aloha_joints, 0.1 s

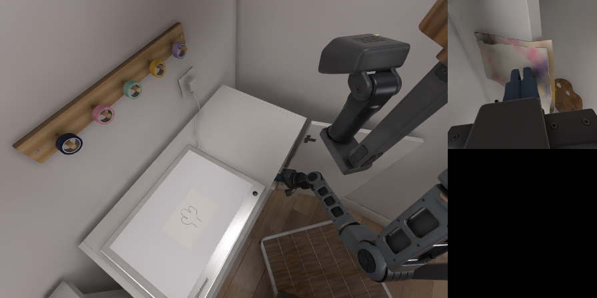R joints 26 -26 -18 89 49 -45 3, 606 171 468, 53 55 -65, -45 -46 -76, 5. Torso joints 300. Camera 242 479 1446, 51 -9 -85, -22 -97 -4
[0.450, -0.454, -0.315, 1.558, 0.853, -0.787, 0.054, 0.05, 0.300]

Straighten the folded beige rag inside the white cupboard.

[0.450, -0.456, -0.312, 1.561, 0.849, -0.791, 0.056, 0.08, 0.300]
